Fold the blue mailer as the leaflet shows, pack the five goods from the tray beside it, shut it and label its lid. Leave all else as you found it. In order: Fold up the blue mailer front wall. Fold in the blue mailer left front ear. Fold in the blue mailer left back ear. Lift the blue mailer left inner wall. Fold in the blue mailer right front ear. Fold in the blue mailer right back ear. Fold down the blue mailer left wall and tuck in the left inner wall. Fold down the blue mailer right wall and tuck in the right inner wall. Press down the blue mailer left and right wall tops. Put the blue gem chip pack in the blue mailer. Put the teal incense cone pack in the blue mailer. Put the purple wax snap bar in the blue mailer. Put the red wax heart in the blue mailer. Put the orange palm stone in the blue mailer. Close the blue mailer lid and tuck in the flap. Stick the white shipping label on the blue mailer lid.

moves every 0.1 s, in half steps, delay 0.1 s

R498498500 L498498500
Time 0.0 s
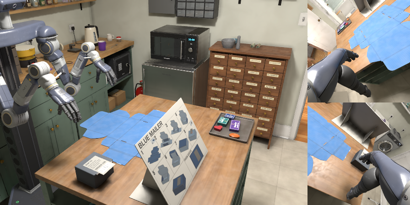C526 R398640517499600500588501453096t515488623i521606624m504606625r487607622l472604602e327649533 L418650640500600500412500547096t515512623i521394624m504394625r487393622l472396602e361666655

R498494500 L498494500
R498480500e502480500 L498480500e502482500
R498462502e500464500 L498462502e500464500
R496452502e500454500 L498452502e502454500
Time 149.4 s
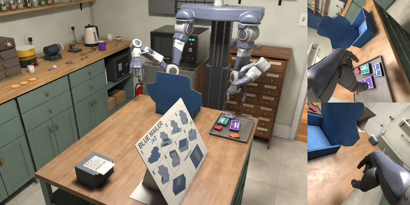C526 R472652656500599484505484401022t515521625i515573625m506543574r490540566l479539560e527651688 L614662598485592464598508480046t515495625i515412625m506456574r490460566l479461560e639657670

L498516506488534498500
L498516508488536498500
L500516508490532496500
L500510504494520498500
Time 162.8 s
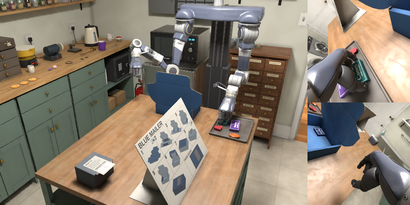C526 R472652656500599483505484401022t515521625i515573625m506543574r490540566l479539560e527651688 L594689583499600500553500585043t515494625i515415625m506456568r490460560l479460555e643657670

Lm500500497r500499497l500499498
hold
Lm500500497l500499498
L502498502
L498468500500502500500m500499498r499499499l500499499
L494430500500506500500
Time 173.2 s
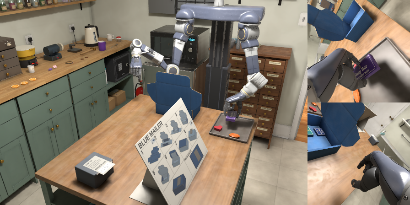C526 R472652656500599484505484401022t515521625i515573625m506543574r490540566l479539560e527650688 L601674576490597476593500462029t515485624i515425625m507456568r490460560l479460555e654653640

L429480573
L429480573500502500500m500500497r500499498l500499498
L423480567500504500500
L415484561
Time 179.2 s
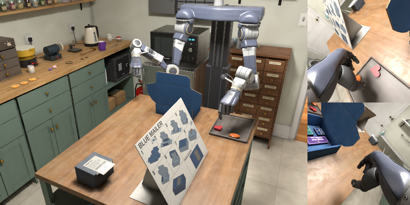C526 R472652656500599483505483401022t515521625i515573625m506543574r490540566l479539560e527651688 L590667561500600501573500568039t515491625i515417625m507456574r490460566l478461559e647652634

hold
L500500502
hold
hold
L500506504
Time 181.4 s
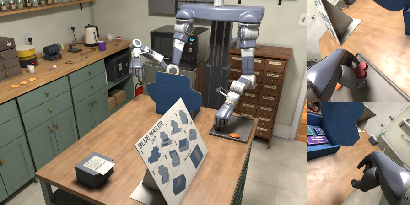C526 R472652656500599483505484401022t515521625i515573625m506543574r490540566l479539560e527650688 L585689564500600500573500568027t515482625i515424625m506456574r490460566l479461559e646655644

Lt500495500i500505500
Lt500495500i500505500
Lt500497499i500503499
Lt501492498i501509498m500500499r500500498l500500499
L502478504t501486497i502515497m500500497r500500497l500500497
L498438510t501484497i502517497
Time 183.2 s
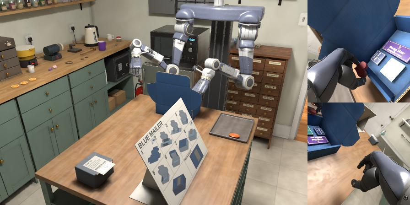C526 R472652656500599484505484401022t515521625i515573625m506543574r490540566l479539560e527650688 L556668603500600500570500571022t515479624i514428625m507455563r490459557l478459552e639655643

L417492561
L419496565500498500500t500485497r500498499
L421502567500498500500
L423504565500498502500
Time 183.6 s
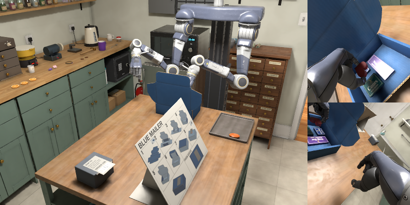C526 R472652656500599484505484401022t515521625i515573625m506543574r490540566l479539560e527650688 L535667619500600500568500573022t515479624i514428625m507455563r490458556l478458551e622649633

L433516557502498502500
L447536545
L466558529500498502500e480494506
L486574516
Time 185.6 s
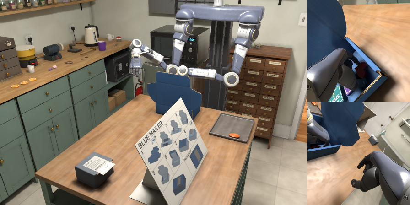C526 R472652656500599483505483401022t515521625i515573625m506543574r490540566l479539560e527650688 L520689631499600500567500574029t514483624i515424626m507455562r490457556l478458551e615648636

Lm500502508r500501505l501502506
Lm500500506r500501503
L502492500m500499505r500502503l500500503
L502456500r500502503l500500502
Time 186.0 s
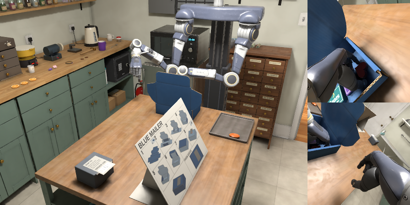C526 R472652656500599483505483401022t515521625i515573625m506543574r490540566l479539560e527650688 L520689631500600500567500574032t515486624i515420626m507457571r490459561l479460557e615648636

L504418498r500501503l500500502
L514412492500504500500l501501502
L530428485498510498500r500499502
L550450473496516498500
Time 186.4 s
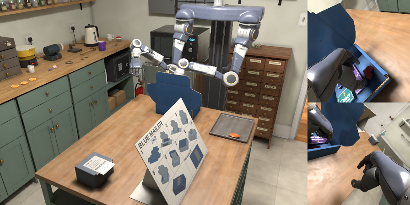C526 R472652656500599483505483402022t515521625i515573625m506543574r490540566l479539560e527650688 L521676630499600500568500573033t515486624i515420626m507456574r490461565l479461559e614646634

L569470463496522498500e562520493
L583488455494526498500e582526507
L591498454494528498500e590530529
L591498454494530498500
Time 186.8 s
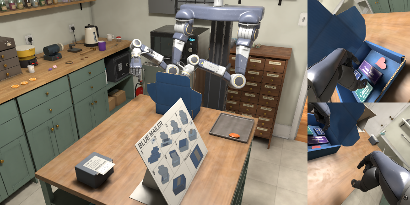C526 R472652656500599483505483402022t515521625i515573625m506543574r490540566l479539560e527650688 L534668622500600497578502562033t515486624i515420626m507456574r490460566l479461560e626650634

L587496453494532498500
L589498451492532498500
L591502448492532498500
L591500446494530498500
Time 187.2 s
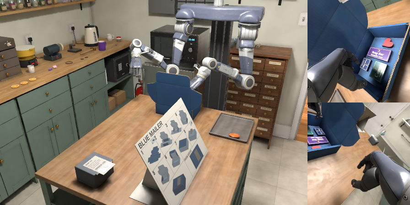C526 R472652656500599483505483402022t515521625i515573625m506543574r490540566l479539560e527650688 L554668611500600492591504542033t515486624i515420626m507456574r490460566l479461560e642656646

L589498443494530498500
L587498439492532498500
L583500433492532498500
L571502427492532498500
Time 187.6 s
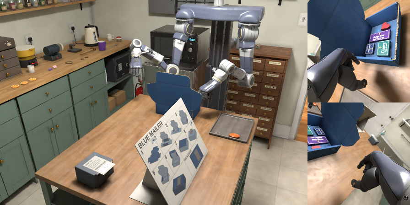C526 R472652656500599483505483402022t515521625i515573625m506543574r490540566l479539560e527650688 L573668599498599487598505520033t515486624i515420626m507456574r490460566l479461560e646657655

L557502421494532498500
L549500413494530498500
L546498407492530498500e530472408
L544498407492530498500
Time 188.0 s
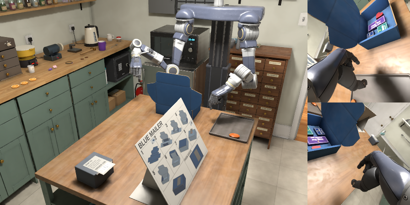C526 R472652656500599483505483402022t515521625i515573625m506543574r490540566l479539560e527650688 L586668581495598483600504496033t515486624i515420626m507456574r490460566l479461560e649654643

L542500409494530498500
L542502409494530500500
L542500409492530500500
L540498409492532500500
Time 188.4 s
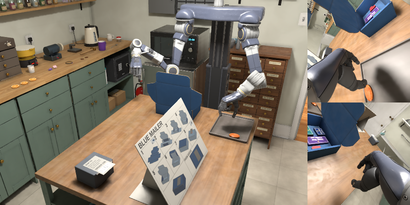C526 R472652656500599483505484401022t515521625i515573625m506543574r490540566l479539560e527651688 L595668560492598480596502473033t515486624i515420626m507456574r490460566l479461560e654646623

L535500415492530498500
L523500448496518498500
L508498484
L502498502
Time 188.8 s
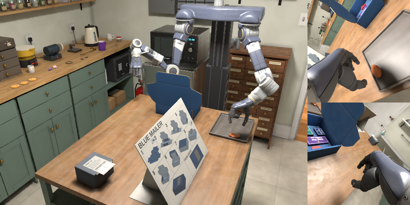C526 R472652656500599484505484401022t515521625i515573625m506543574r490540566l479539560e527651688 L602669543488597478589500454033t515486624i515420626m507456574r490460566l479461560e654634608

hold
hold
hold
L500534506t500508500i500492500
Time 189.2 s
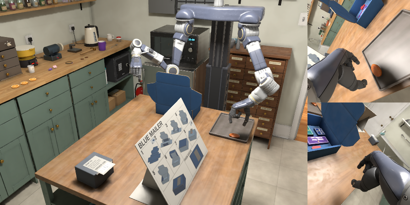C526 R472652656500599483505483401022t515521625i515573625m506543574r490540566l479539560e527651688 L602668543488597478589500454033t515486624i515420626m507456574r490460566l479461560e654633608

L500568512
L500574512
L500562508498500500500
L500550504
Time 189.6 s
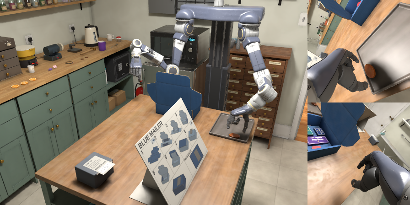C526 R472652656500599484505484401022t515521625i515573625m506543574r490540566l479539560e527651688 L602681544489597478589500454044t515494624i515413626m507456574r490460566l479461560e653637612

L502542502
L502524500
hold
hold
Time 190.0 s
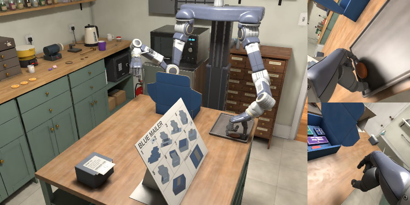C526 R472652656500599484505484401022t515521625i515573625m506543574r490540566l479539560e527651688 L602689544488597477589500454045t515494624i515412626m507456574r490460566l479461560e652638613

Lt500495500i499503500
Lt500494500i499504500
Li500504500
Lt500496500i500504500
Lt500497500i500504500
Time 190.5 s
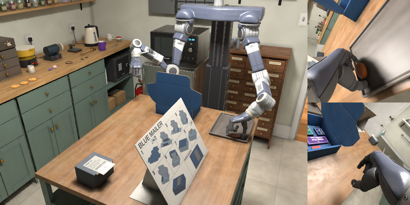C526 R472652656500599484505484401022t515521625i515573625m506543574r490540566l479539560e527651688 L601689544488597477589500454039t515489624i514415626m507456574r490460566l479461560e652638613

Lt500497500i500504500
Lt500497500i500505500
Lt500497500
Lt501497500i501505500
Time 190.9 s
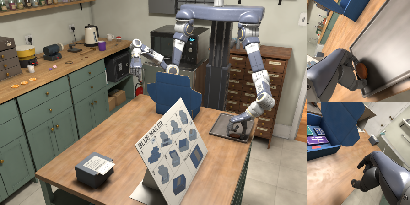C526 R472652656500599484505484401022t515521625i515573625m506543574r490540566l479539560e527651688 L601689544488597477589500454032t515485624i514419626m507456574r490460566l479461560e652638613

Lt501496500i501500500
Li501505500
Lt500490499i501511499m500500497r500500497l500500498
Lt501485498i502517498
L500492504m500500497r500500497l501500497
L498458510500498500500t501484497i502518497m500500497r500500497
L494422520500496500500t501483497m500500497r500500497l501499497e516500506
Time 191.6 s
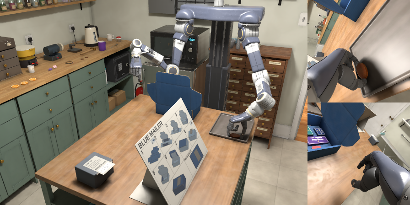C526 R472652656500599484505484401022t515521625i515573625m506543574r490540566l479539560e527651688 L601688544489597477589500454030t515483625i515421626m507456571r490460563l479461558e652638613

L483424546500494500500m500500497r500500497
L471448572500490500500i501516497m500500497r500500497l500500498
L465470587500486500500m500500497r500500497l500500498
L462480595500484500500
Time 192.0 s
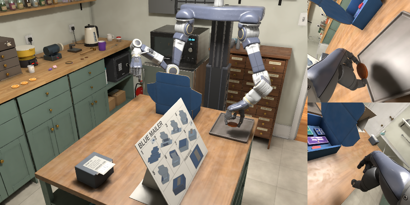C526 R472652656500599484505484401022t515521625i515573625m506543574r490540566l479539560e527650688 L597673555490597476592499460029t515483624i515422625m507456567r491460559l479460554e655645623

L460484599502484500500m500500497r499499498l500499498
L460484597502484502500
L460484595500484500500
L460484593500484500500m500499499r500499499l500499499
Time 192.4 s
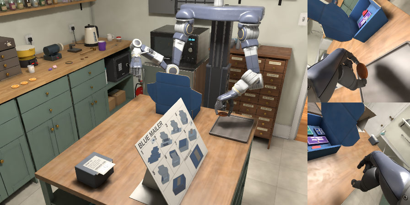C526 R472652656500599484505484401022t515521625i515573625m506543574r490540566l479539560e527650688 L589671574492597475596500471029t515483624i514422625m507456564r490459557l479459552e652652635

L453486589500486500500
L443490583500484500500
L433494577500484500500r500498499
L425496567502484500500
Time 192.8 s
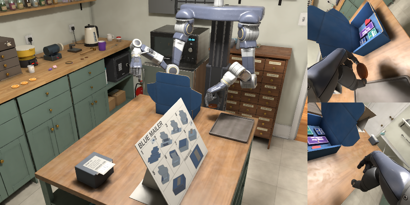C526 R472652656500599484505484401022t515521625i515573625m506543574r490540566l479539560e527650688 L579668593496597474599500483030t515483624i514422625m507455563r490459556l478459551e647656649

L415496557500484502500
L405496548500484502500
L403498542500484500500e475486432
L407502538500484500500e463482429
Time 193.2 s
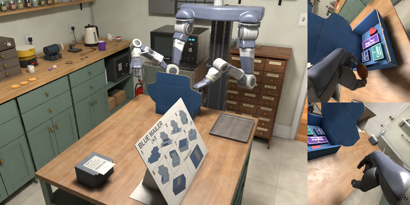C526 R472652656500599484505484401022t515521625i515573625m506543574r490540566l479539560e527650688 L560667606499597474600500495030t515483624i514422625m507455563r490457556l478458551e644656646

L409500538500484502500
L409500540500484502500
L417510539500484502500
L431528533500488502500
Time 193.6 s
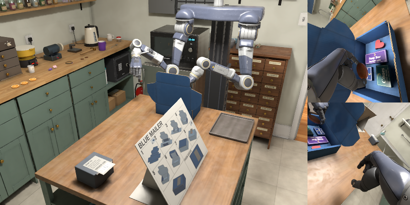C526 R472652656500599484505484401022t515521625i515573625m506543574r490540566l479539560e527650688 L537668616503597474600499508030t515483624i514422625m507455563r490457556l478458551e630650631

L458554523500492502500
L480576514
L496572506
L502552502
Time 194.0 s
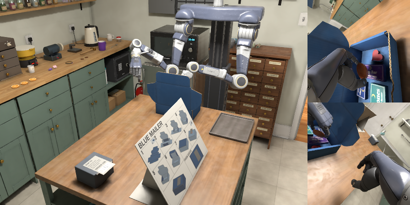C526 R472652656500599483505483401022t515521625i515573625m506543574r490540566l479539560e527651688 L528681621504597474599500513030t515483624i514422625m507455563r490457556l478458551e627651634

L504526500
L504508500
hold
hold
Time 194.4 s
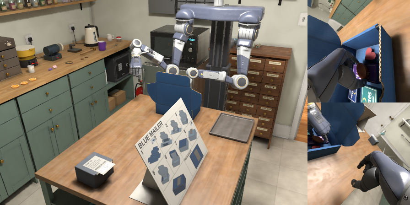C526 R472652656500599484505484401022t515521625i515573625m506543574r490540566l479539560e527650688 L528686621503597474599500513030t515483624i514422625m507455563r490457556l478458551e628651635

Rt500496500i500504500 Lt501487498i502512499
Rt500488500i500512500 Lt500496500i500504500
Rt500480500i500520500 Lt500501500i500499500
Rt500480500i500519500 Lt500502500i500498500
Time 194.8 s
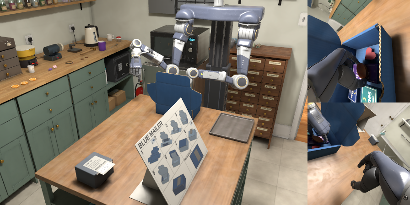C526 R472652656500599483505483401032t515514625i515580626m506543574r490540566l479539560e527650688 L528686620503597474599500513031t515484625i514421625m507455563r490457556l478458551e628651635

Lt500503500i500497500
Lt500504500i500497500
Lt500506500i500495500m500501505r500502504l500501501
L502498500i500497500m500501506l501502505
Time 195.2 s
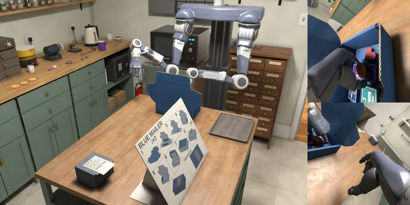C526 R472652656500599483505484401057t515497625i515596626m506543574r490540566l479539560e527650688 L528686620503597474599500513037t515488625i514417625m507455564r490457556l478459551e628651635

Lm500500506r500502507l500501504
Lm500500506l500501503
Lm500500505r500500504l500500502
Lm500501504r500500502
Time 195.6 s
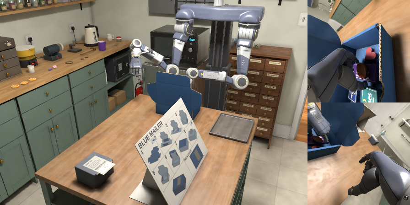C526 R472652656500599483505483401057t515497625i515596626m506543574r490540566l479539560e527650688 L528686620503597474599500513040t515491624i514415625m507456571r490460563l478460556e628651635

L502492502r500500502l500500502
L504452502r500500502
L506412502500498502500l500500502e482484472
L508408502500492506500
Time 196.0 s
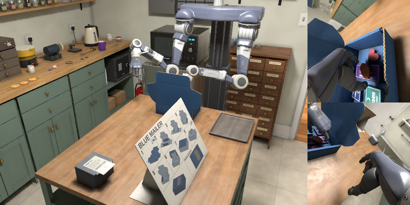C526 R472652656500599483505483401057t515497625i515596626m506543574r490540566l479539560e527650688 L528676621503597474599501514040t515491624i514415625m507457574r490459565l478460558e627650632

L510424502500486510500m500500501
L512444504498482516500
R508500498500502498500 L516458502498476522500
R526506488502510490500 L520466502498474524500
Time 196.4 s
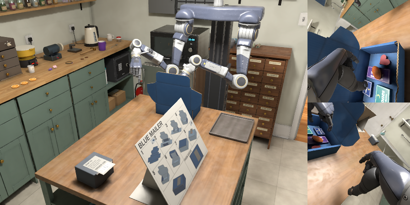C526 R472653656501599484504484401057t515497625i515596626m506543574r490540566l479539560e528651688 L530663621495596473595513527040t515491624i514415625m507457575r490459566l478460559e628651634

R546512477502520480500 L518466502498472524500l501501501
R557516469502524476500 L518468502498472524500
R559518465502526474500 L516470502496472526500
R555520465504526474500 L514468500496472526500
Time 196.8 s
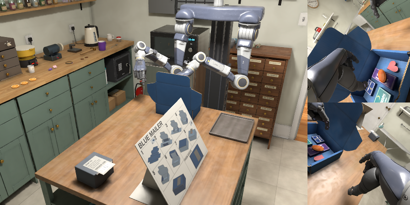C526 R483656650515598484485487402057t515497625i515596626m506543574r490540566l479539560e537654691 L533656621483594469583531546040t515491624i514415625m507457575r490459566l479461560e632654641

R553520467504524474500 L514468502498472524500
R552520471502524474500 L516468502498472524500
R554518473502526476500 L516468500496472524500
R556514473502526476500 L514468500496472526500
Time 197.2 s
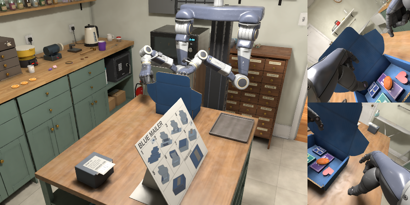C526 R494660643529594484467494406057t515497625i515596626m506543574r490540566l479539560e544656697 L535650621474589464567544560040t515491624i514415625m507457575r490459566l479461560e633655645

R552510475502522476500 L514472502498474524500
R534504485502514484500 L510484502498484514500
R512500496 L504494502
L500500500500500500500
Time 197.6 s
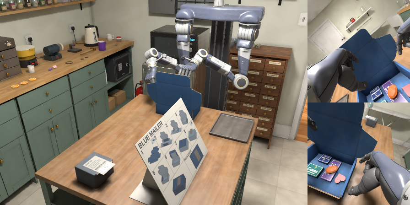C526 R503662639539590481454501411057t515497625i515596626m506543574r490540566l479539560e549657704 L537645621468585457551553568040t515491624i514415625m507457575r490459566l479461560e634656647

hold
R504502500 L502496498498500502500t500505500i500495500
R516518496 L498482484490502508500t500513500i500487500
R528534490 L493466468482506516500t500513500
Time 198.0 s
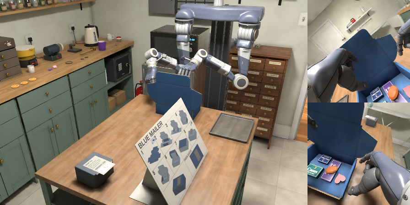C526 R503663638539590481454501411057t515497625i515596626m506543574r490540566l479539560e549657705 L536644620467584456550555567044t515494625i514412625m507457575r490459566l479461560e634656647

R528540490 L491460460476508520500
R522536492 L489460458476506522500
R512530496 L489462458476506522500
R504524500 L489464458476506520500
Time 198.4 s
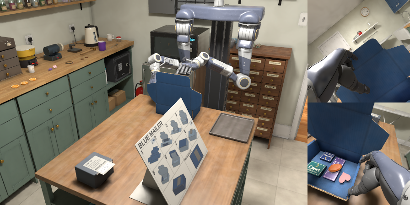C526 R508671636539590481455501411057t515497625i515596626m506543574r490540566l479539560e552657713 L533635611453569445544572554061t515505624i514402625m507457575r490459566l479461560e638656649

R502512502 L487468458478504520500
R502508502i500499500 L485478458480504518500
Rt499508501i500491501m500500499r500501498l500500499 L481496456484504514500
Rt499515501i500485501m500500497r500500497l500500497 L479512456486502512500
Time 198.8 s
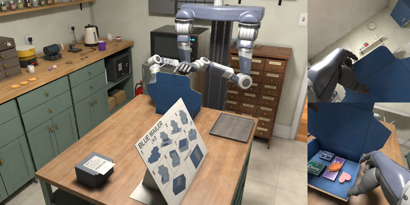C526 R508672636539590481455501411058t516496625i515595626m506543574r490540566l479539559e553657714 L529629599442552437535586538061t515505624i514402625m507457575r490459566l479461560e639656650

Rt499518501i500482501 L489520470490500510500
Rt500516501i501486501m500500497r500500497 L498524492492500508500
R506510502500500500500t500510501i500495501m500500497r500500497l501501498 L510522516494500508500
Rt500504500i500501500m500500497l501501498 L517518532494500506500i501500500
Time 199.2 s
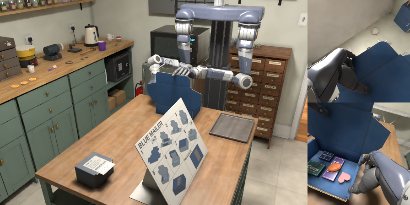C526 R508672636539590480454500411046t515504625i515586626m506543570r490540563l479540557e553657714 L527633596440544434530590533061t515505624i514401625m507457575r490459566l479461560e640657650

Rt500501500i500503500m500500497r500500497l501501498 L519520538492500506500
Rt500499500i500504500m500500497l500500498 L519526540492500508500i501506502
Rt500497500i500505500m500501499r500501499 L519536540494500506500i500510503
Ri500506499m500500501l500500501 L517546538i500515505
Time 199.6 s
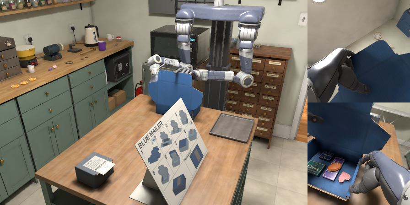C526 R508672637539590480454500411047t515505625i515589627m506544566r490540560l479540554e553657714 L532636606437535431524594526068t515505625i515388620m507457575r490459566l479461560e646657662

Rt500496499m500500503r500501502 L517554530508500494500i500521507
Rt500495499i500503499l500499502 L518562520518500484500i500528509
Rt500491499i500504499m500500506r500499505l500499504 L514562508524498478500i501533510e511494548
Rt500490499r500499505 L512540502524498478500i501521503e501494536
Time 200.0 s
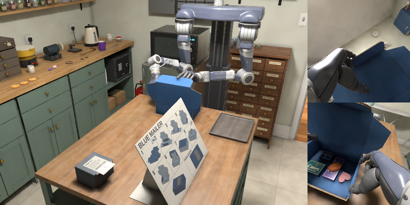C526 R508672636539590481455501411050t515503625i515594626m506543570r490541562l478540556e553657714 L535647611440546435531589534060t515505625i515402626m507457575r490459566l479461560e649656672

Rt500490499i500502500m500500504l501499503 L510532498526498476500
Rt500492499 L508524498524500478500
Rt500494499 L512500506512500490500i499508500
R504502502 L516474516500500500500i499506500
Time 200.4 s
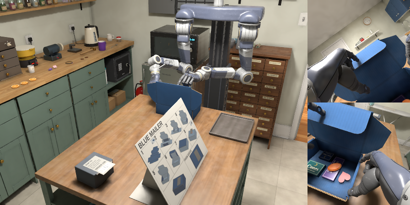C526 R508672636539590480454500411060t515495624i515597625m506543574r490540566l479539559e553657715 L536651612447562442542579546056t515505624i516411627m507457575r490459566l479461560e649656674

R498480508498496504500 L522448512502498498500i499502500
R490454512496492508500t500499500i500499500 L530430505510498490500i499498500
R484448508494486514500t500503501 L544428495516500484500i499495500
R486456502492480520500t500504501 L554436485516504480500i499493499
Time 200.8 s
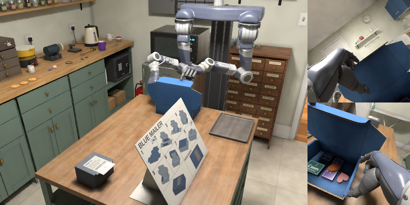C526 R506666638536591480458497409062t515493624i515596625m506543574r490540566l479539559e552657712 L542639614450566444544575549056t515505624i515412627m507457575r490459566l479461560e649656675

R488462498490476524500t500504501 L546454481506510480500i500492499
R488464496488476526500 L532472481494518482500i500493499
R488466498488476526500 L520486480486522484500
R488466498488474524500 L514494482482524484500
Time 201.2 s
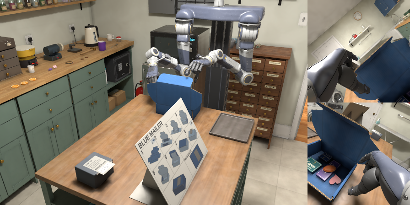C526 R502659637523595478477483404057t515497625i515596625m506543574r490540566l479539559e550657705 L551631609455574450559567546061t515505624i515402626m507457575r490459566l479461560e647657670

R488466496488474524500 L510498482480524482500
R488466496490476524500 L508498480480526484500
R490466496490476526500 L508498478478526484500
R490464498488474526500 L508498480478526484500
